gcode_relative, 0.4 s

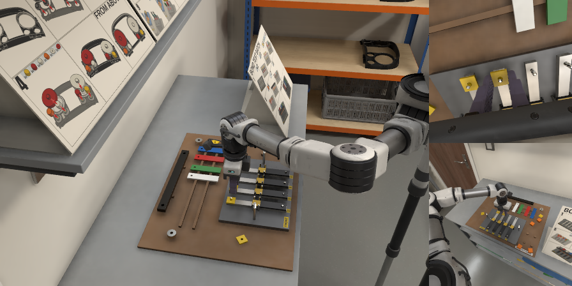R 716 82 45, 0 0 -100, 0 -100 0, 25. Base. Camera 573 1006 915, 17 -78 -60, -98 -20 -2

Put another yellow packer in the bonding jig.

G91 G1 X-0.2 Y-0.2 Z-1.7 A0.0 B0.0 C0.0 S37.5
